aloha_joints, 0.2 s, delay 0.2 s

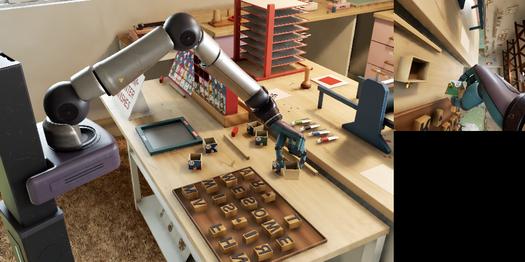R joints 24 65 7 70 103 -54 -110, 579 -350 89, -47 -40 -79, 64 -76 0, 25, tips 15 19 124, 15 73 126, 6 45 63, -10 42 56, -22 42 51. Torso joints 750. Base. Camera -316 -928 788, 58 65 -49, 74 -67 -3
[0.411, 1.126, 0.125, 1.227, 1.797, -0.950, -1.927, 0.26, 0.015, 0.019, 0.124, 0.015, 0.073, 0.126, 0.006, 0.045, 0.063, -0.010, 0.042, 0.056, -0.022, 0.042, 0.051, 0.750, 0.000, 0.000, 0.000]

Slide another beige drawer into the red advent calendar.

[0.295, 1.001, 0.126, 1.497, 1.619, -0.853, -1.780, 0.11, 0.016, 0.032, 0.122, 0.017, 0.060, 0.123, 0.006, 0.045, 0.063, -0.011, 0.043, 0.056, -0.021, 0.042, 0.050, 0.750, 0.000, 0.000, 0.000]
